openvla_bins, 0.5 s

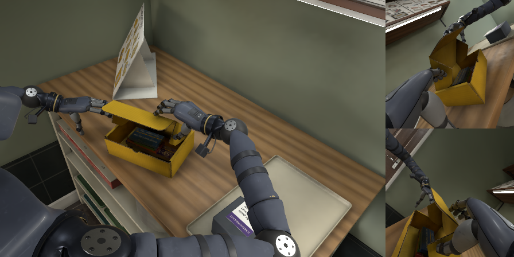R -74 -10 913, -57 29 77, -58 -80 -13, 76, tips 15 4 125, 22 96 126, 4 95 125, -13 91 122, -27 91 109. L -324 -11 1040, 50 63 59, -86 41 30, 96, tips 15 24 116, 21 -118 117, 4 -119 118, -12 -119 114, -28 -114 95. Base. Camera 1653, 3 -75 -66

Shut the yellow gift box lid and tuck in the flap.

124 138 137 117 147 122 201 128 127 128 128 129 127 128 128 128 128 128 128 128 128 128 127 134 130 128 128 128 255 128 128 128 128 128 128 128 128 128 128 128 128 128 128 128 128 128 128
